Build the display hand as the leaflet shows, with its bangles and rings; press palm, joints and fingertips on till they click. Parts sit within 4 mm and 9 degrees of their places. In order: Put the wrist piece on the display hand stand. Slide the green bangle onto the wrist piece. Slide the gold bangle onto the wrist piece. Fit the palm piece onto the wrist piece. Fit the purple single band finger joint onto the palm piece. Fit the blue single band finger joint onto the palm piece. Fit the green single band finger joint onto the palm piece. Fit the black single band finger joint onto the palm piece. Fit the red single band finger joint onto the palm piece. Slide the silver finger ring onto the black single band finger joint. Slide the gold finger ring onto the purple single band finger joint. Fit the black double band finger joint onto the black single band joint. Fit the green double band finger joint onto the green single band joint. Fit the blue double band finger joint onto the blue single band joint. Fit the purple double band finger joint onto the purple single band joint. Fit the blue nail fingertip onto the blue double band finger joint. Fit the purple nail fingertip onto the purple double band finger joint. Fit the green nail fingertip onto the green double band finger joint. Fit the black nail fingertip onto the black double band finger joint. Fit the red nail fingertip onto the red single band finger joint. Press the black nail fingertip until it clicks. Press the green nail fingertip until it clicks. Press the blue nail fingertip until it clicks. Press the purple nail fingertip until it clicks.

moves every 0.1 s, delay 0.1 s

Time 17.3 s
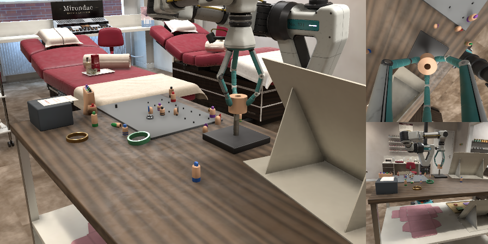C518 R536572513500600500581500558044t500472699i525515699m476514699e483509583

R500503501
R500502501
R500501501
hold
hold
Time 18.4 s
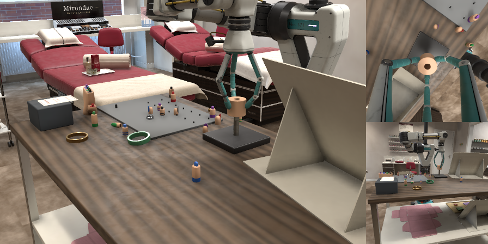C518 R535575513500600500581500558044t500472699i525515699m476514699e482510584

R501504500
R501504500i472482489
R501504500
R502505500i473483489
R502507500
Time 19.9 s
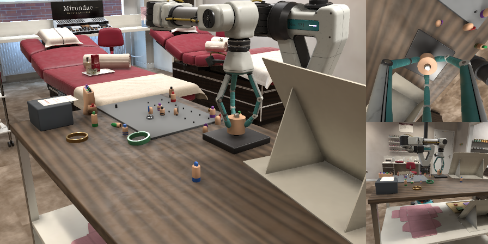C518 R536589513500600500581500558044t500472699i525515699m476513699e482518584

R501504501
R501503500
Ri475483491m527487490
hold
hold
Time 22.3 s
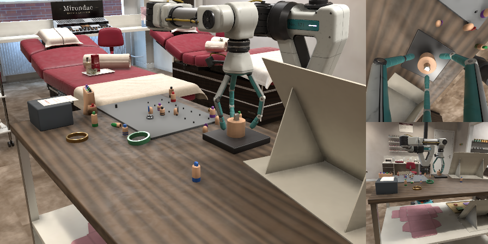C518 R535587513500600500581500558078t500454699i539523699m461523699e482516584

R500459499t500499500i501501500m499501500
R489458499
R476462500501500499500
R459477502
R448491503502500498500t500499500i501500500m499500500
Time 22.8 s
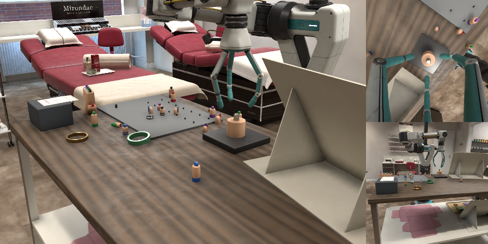C518 R530570513501600500581499558080t500454699i540524699m460523699e481509588

R442503502502500498500
R441509500502500498500
R441511500502500498500
R442511501502500498500
R444510501502500498500
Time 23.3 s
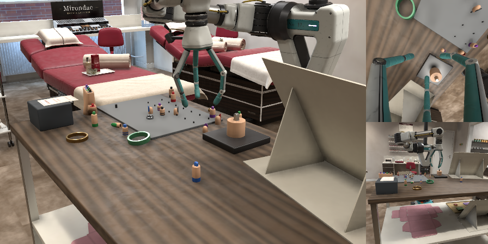C518 R504572513505600503581494558081t500453699i541523699m459523699e478514596

R446510501
R449510501501500499500
R452509500501500499500t500499500i501501500m499501500
R456509500501500499500
R460509500501500499500
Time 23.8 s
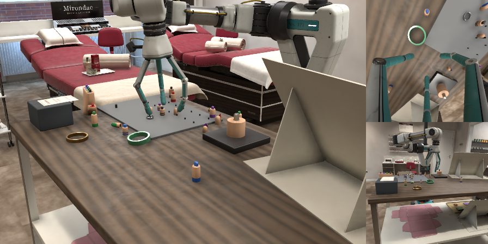C518 R480577513509599506581489558082t500452699i541524699m459524699e477517597

R465513500
R470516501t500500501
R478521501
R486523501
R494524501
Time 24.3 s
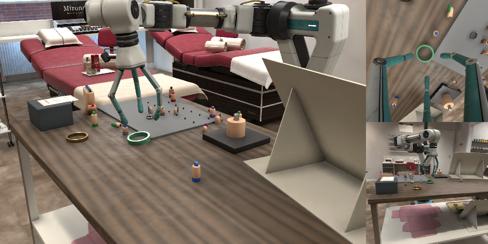C518 R466585514510599506580488558083t500452700i542524699m459524699e477520596

R499523502
R501520502e499507502
R502516502
R503513501
R503511501
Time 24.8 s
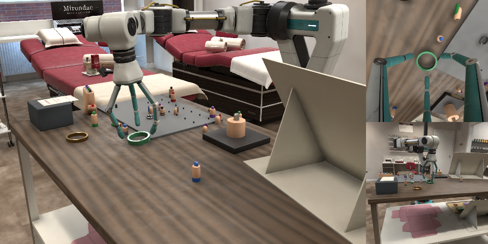C518 R465594514510599506581488558083t500452700i542524699m459524699e477524597

R502508501
R501505500
hold
hold
R502499500
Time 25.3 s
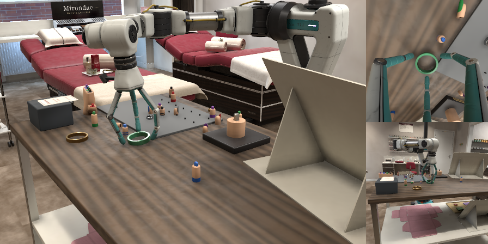C518 R465598514510599506581488558083t500452700i542524699m459524699e477525597

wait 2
Rt500503500i498498501m502499501
R502499499t500503499i496498500m504498500
Rt500508499i490494499m510494499
Rt500504500i497498500m503498500
Rt500504500i497498500m503498500
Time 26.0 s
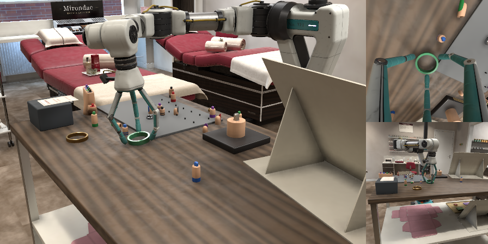C518 R465598514510599506581488558068t500459699i534520699m466520699e477525597

R502498500t500508499i491495499m509495499
Rt500513498i485491497m515491497
Rt500513498i484491497m516491497
hold
Rt500511498
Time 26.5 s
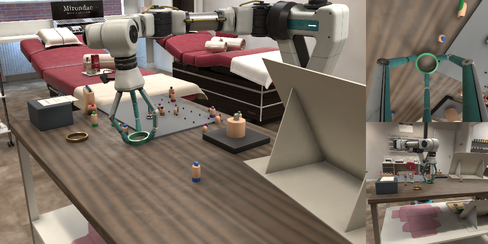C518 R465598514510599506581488558062t500463699i532519699m468519699e477525597

hold
Ri486491497
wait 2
R501495500
R501491500
R502483500
R502477500
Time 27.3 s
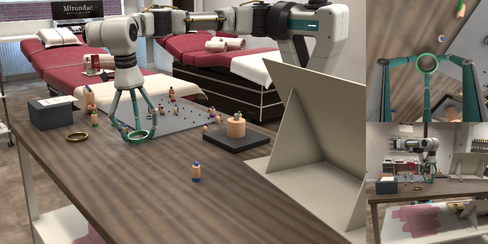C518 R465595514510599506581489558062t500463699i532519699m468519699e477524597

R503468500
R505461500500500501500
R513454500500500502500
R524452499499500502500
R538459499498500502500
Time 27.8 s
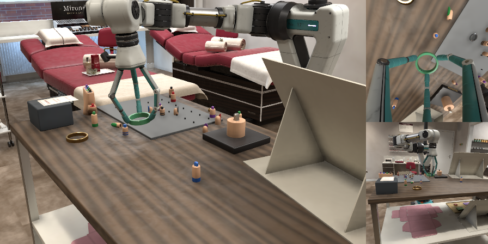C518 R469578514508600505581490558062t500463699i532519699m468519699e477516598

R550470499498500502500
R558483499499500503500
R561490499499500503500
R563495499498500502500
R563497499498500502500
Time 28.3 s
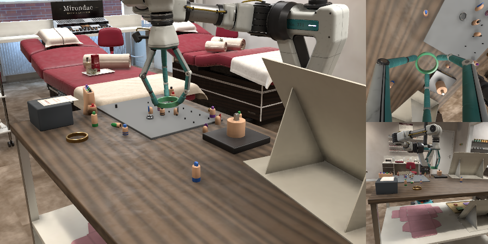C518 R493570514503600502581496558062t500463699i532519699m468519699e477512599

R561497499498500502500
R558497498e504494487
R553497498499500501500
R549498499
R546498499
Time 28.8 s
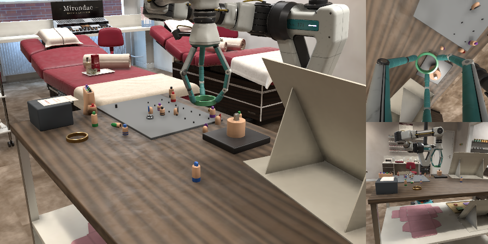C518 R517570514500600500581500558062t500463699i532519699m468519699e480509593

R543498499
R539500499
R535505499
R526513500
R517519500
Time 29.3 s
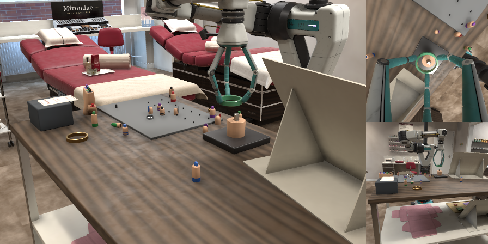C518 R533571514500600500581500558062t500463699i532519699m468519699e482509585

R509521500
R504519499
R502516500
R502512500
R502508500
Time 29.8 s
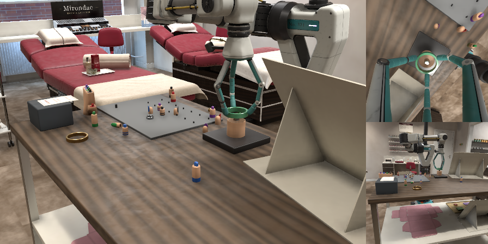C518 R535580514501600500581499558062t500463699i532519699m468519699e482513584

R502505500
R502503500
hold
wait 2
R501500500
R501501499
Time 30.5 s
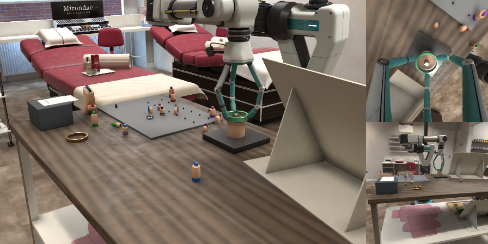C518 R535582514501600500581500558062t500463699i532519699m468519699e482514584

R501504499
R501506499
R501508500
R501510501
R501512501
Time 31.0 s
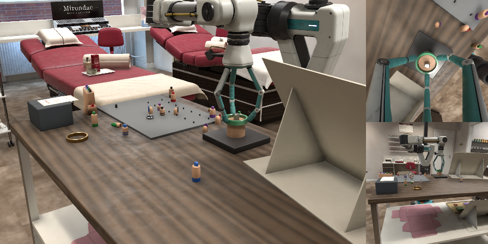C518 R535585513501600500581499558062t500463699i532519699m468519699e482516584

R502513500
R502513500
R502511500
R502509500
R501508500
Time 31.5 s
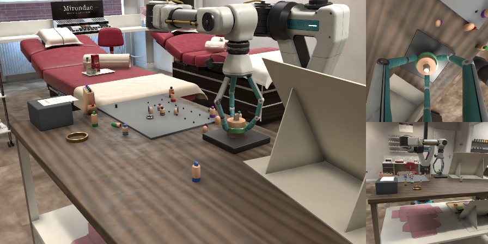C518 R535591514501600500581499558062t500463699i532519699m468519699e481519584

R501507500
R501505500
R501503500
R501502500
hold
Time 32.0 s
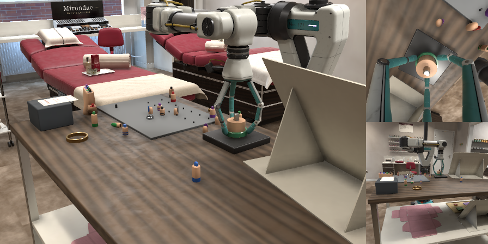C518 R535593514501600500581500558062t500463699i532519699m468519699e481521584

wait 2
Rt500508499i489494498m511494498
Rt500503500i496498500m504498500
Rt500499500i501500500m499500500
Rt500499500i501500500m499500500
Rt500498500i502501500m499501500
Rt500498500i502501500m498501500
Rt500495500i505503500m495503500
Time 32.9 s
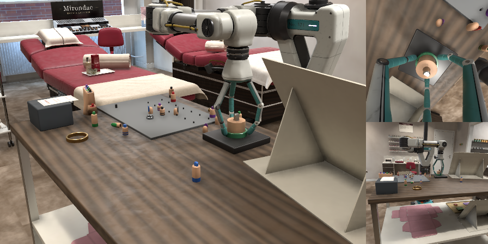C518 R535593514501600500581500558066t500460699i534520699m466520699e481521584

Rt500493500i507504500m493504500
Rt500494500
hold
hold
hold
R502496500
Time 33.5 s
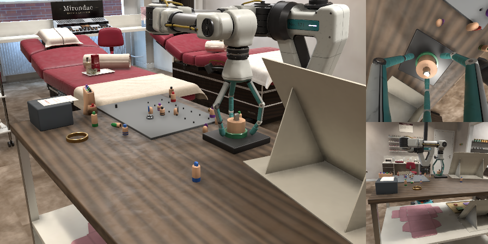C518 R535593514501600500581500558082t500453699i541524699m459524699e481521584

R502491499
R501482499
R501474499
R501464499
R499456500e502476503
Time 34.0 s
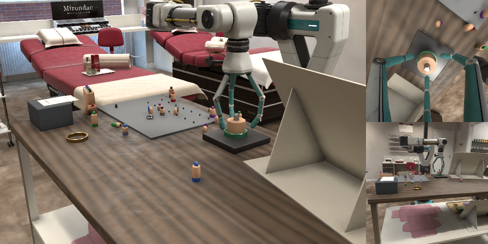C518 R535585513501600500581500558082t500453699i541524699m459524699e482516584

R489452500
R476454502
R461468503
R449485505
R442498505
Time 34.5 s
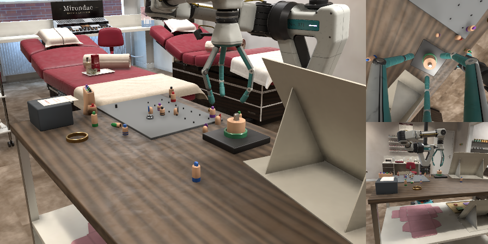C518 R523569514501600500581499558082t500453699i541524699m459524699e480509591

R439504506
R440505506
R441504507
R442503506
R442504506
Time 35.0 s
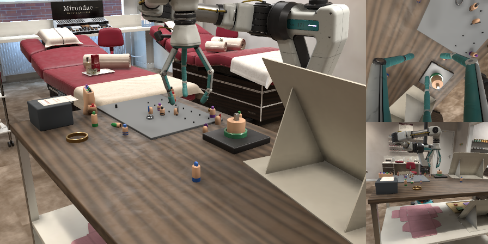C518 R495571516501600500581499558082t500453699i541524699m459524699e477512602

R440504505
R439503505i499500500
R439502505
R440502506
R441503506
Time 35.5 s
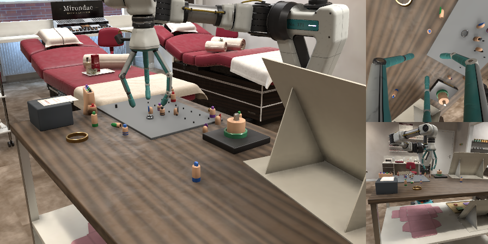C518 R467573518502600500581499558082t500453699i541524699m459524699e476514606

R440504505
R441505505
R442505504
R446505505
R449505505
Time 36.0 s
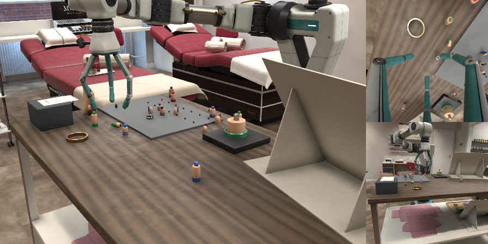C518 R440575520502600500581499558082t500453699i541524699m459524699e477515601

R453507505
R457509504t500501500i499499500m501499500
R464515503i500499500
R471520502
R480524502
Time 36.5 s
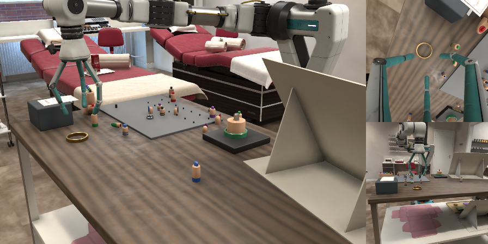C518 R421581521502600500581499558080t500453699i540523699m460523699e480517589

R488525502
R495525501
R499523500
R502521499
R503518500
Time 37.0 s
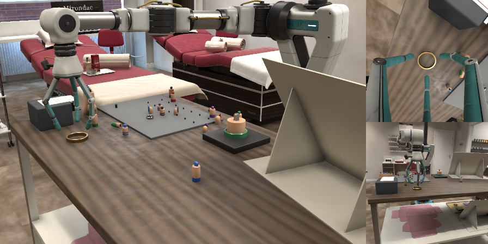C518 R417593522501600500581499558080t500453699i541523699m460523699e480523586

R503514501
R502512502
R502508501
R502505500
hold
